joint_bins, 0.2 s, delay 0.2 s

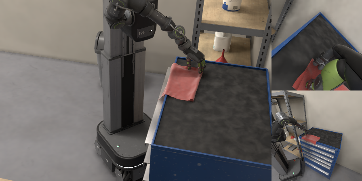R joints 144 16 40 116 -77 -20 46, 448 81 977, 0 0 -100, 75 66 1, 36, tips 15 22 114, 25 74 114, 6 74 114, -11 76 111, -28 77 99. Torso joints 773. Camera 1634 -1031 1976, -68 44 -58, 53 85 2

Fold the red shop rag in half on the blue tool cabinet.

128 128 128 128 128 128 128 106 128 129 128 128 128 128 129 129 128 128 128 128 128 128 128 128
